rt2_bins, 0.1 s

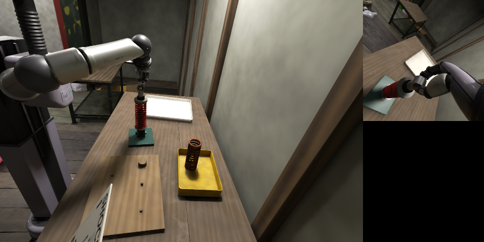R 463 -42 277, 0 -1 -100, -1 100 -1, 13, tips 13 27 104, 20 51 105, 6 54 105, -8 34 54. Base. Camera 572 -757 539, 10 86 -50, 99 -5 12

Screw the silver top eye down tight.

0 128 128 128 128 127 88 255 128 128 128 128 127 128 128 128 128 128 128 127 128 128 128
